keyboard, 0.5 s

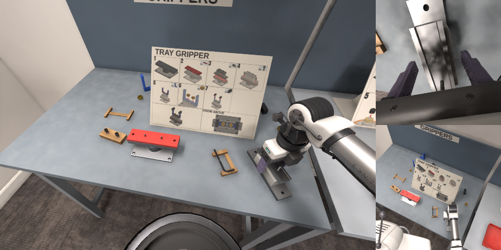R 264 480 267, 0 100 -1, 96 0 27, 72. Base. Camera 527, 0 74 68, 100 0 0

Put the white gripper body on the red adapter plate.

> f11 x40
